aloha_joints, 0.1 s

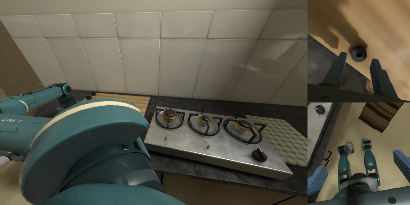R joints 141 20 -97 69 -47 116 -124, 403 -107 479, 0 0 -100, 0 -100 0, 110. L joints 90 146 -101 81 92 -78 15, -96 695 47, 0 0 -100, 99 -16 0, 40. Torso joints 401. Base. Head 60 34. Camera 73 77 487, 41 72 -56, 87 -50 0
[1.566, 2.556, -1.770, 1.408, 1.607, -1.368, 0.255, 0.36, 2.454, 0.351, -1.698, 1.199, -0.827, 2.020, -2.171, 1.00, 0.401, 0.000, 0.000, 0.000, 1.051, 0.599]

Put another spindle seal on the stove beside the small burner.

[1.574, 2.549, -1.781, 1.397, 1.602, -1.361, 0.252, 0.36, 2.454, 0.352, -1.698, 1.199, -0.828, 2.020, -2.171, 1.00, 0.401, 0.000, 0.000, 0.000, 1.050, 0.599]
